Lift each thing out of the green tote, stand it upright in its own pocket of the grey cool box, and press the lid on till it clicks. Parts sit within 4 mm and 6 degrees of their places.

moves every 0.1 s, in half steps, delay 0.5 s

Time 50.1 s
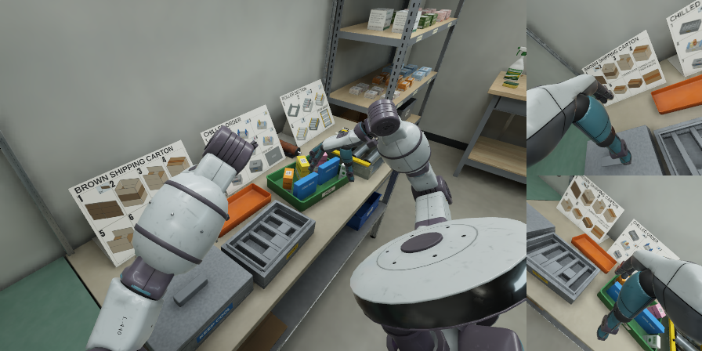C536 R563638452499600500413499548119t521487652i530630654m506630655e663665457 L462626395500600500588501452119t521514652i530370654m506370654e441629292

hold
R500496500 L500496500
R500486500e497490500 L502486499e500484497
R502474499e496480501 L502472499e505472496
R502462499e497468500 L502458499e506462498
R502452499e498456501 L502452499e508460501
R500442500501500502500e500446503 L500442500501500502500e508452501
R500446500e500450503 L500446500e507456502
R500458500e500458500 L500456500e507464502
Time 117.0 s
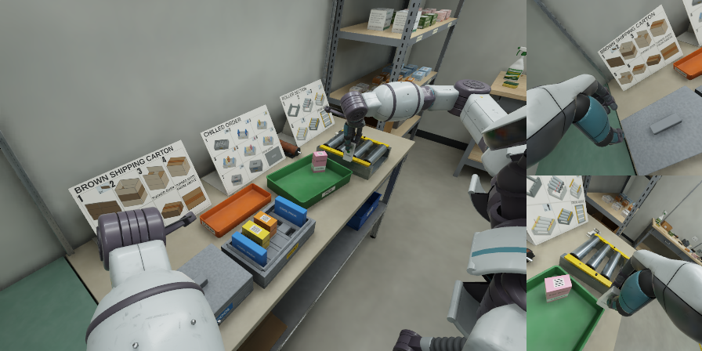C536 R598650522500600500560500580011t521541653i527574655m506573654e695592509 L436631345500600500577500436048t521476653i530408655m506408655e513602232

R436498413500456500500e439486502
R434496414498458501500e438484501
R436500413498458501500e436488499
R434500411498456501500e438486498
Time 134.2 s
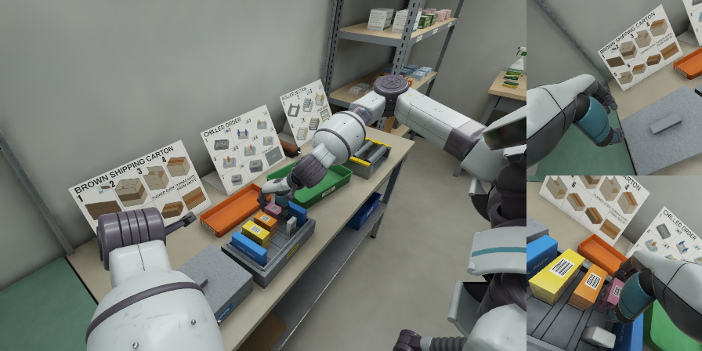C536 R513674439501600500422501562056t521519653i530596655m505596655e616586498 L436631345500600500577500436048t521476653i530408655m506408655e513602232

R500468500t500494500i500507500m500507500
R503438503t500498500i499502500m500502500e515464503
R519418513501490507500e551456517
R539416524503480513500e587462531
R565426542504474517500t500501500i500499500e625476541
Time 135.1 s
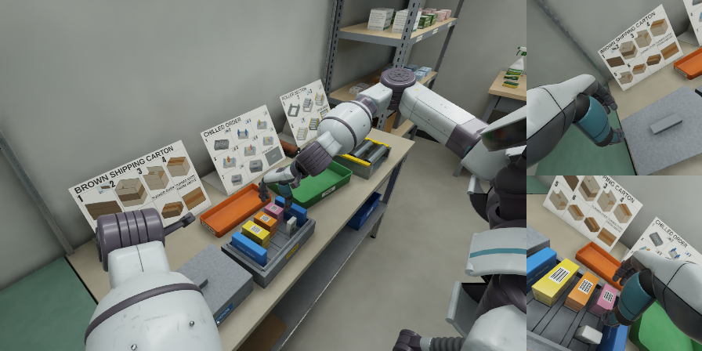C536 R515661441498600501419498558073t521511653i530605655m506605655e620581499 L435631344500600500577500436048t521476653i529408655m506408655e513603232

R585464556504468520500e687524500 L546552547
R585468556504468520500e687538487 L553558549
R584466557504466520500e679544473 L551554551
R581468554504468520500e665546462 L542544543500502497500
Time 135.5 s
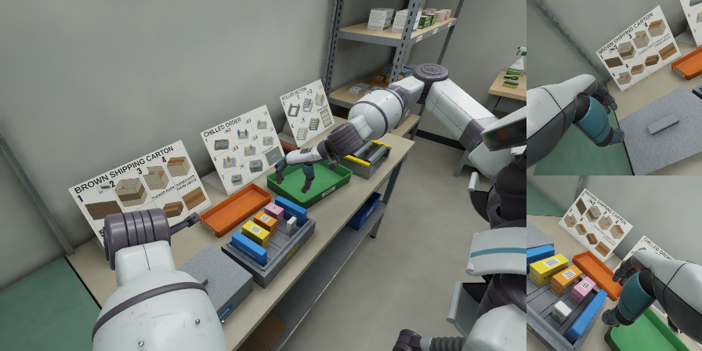C536 R532649452484599504409483539072t521512653i530604655m506605655e651578508 L438633347500600500577500436048t521476653i529408655m506408655e513603232

R571472549503472519500e639544457 L532536531
R550480536502480511500 L518524518
R521490519500490506500 L507510508500500500500
L498502501
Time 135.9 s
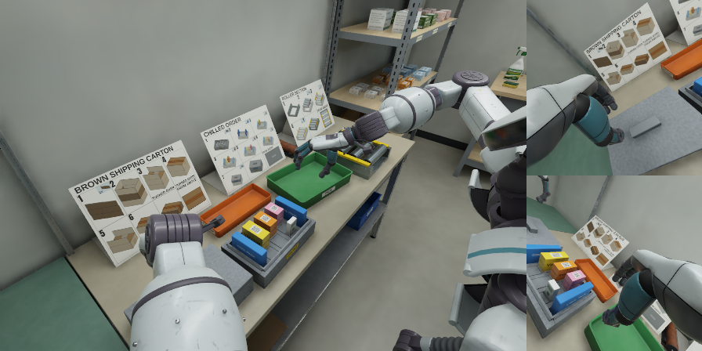C536 R549641464468595503406468515072t521512653i530604655m506605655e690584509 L448644357500600500577500436048t521476653i529408655m506408655e512605234

hold
hold
hold
R503500500
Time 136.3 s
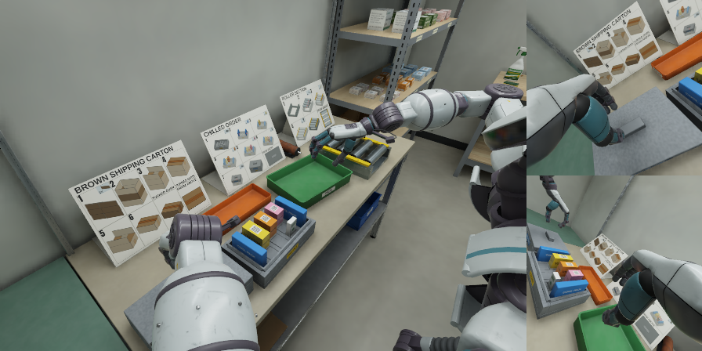C536 R562635473457590499410457498072t521512653i530604655m506605655e718593501 L454651363500600500576500435048t521476653i529408655m506408655e510607237

hold
hold
hold
hold
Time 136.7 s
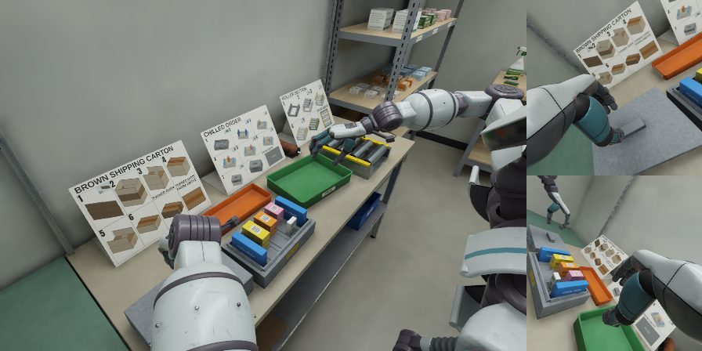C536 R561636473457590498410457498072t521512653i530604655m506605655e720593501 L454651363500600500576500435048t521476653i529408655m506408655e510607237

L499500498
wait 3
L500524500
L498548501
L498562501
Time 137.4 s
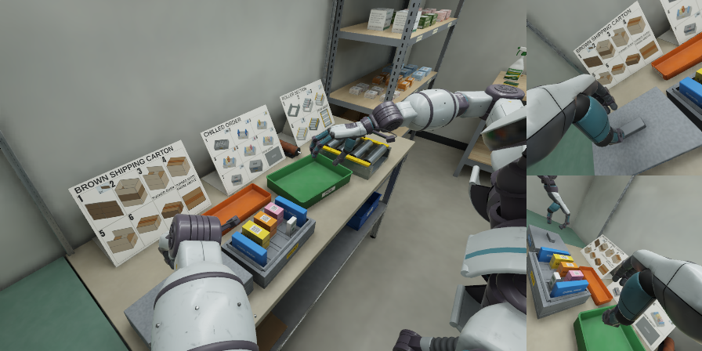C536 R562636473457590498410457498072t521512653i530604655m506605655e720593501 L453651363500600500576500435048t521476653i529408655m506408655e510607237

L498560501
L500558500
L502554499t500497500i500502500m500502500
L500548500t500494500i500505500m500505500
L501542502t500494500i500505500m500505500
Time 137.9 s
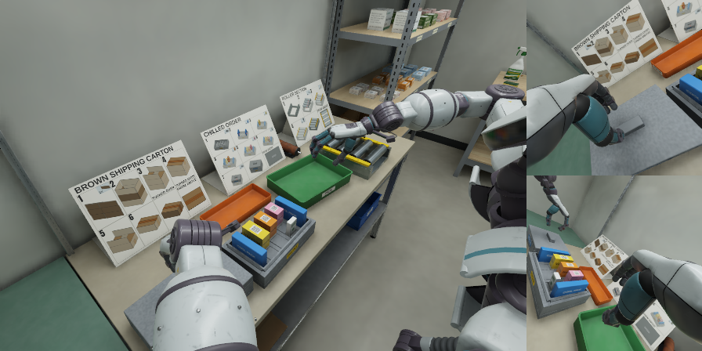C536 R562636473457590498410457498072t521512653i530604655m506605655e720593501 L453656363501600500576500435048t521476653i529408655m506408655e510608236

L500528500t500495500i500505500m500505500
L500514500t500495500i500505500m500505500
L500504500t500496500i500506500m500505500
Lt500495500i500506500m500505500
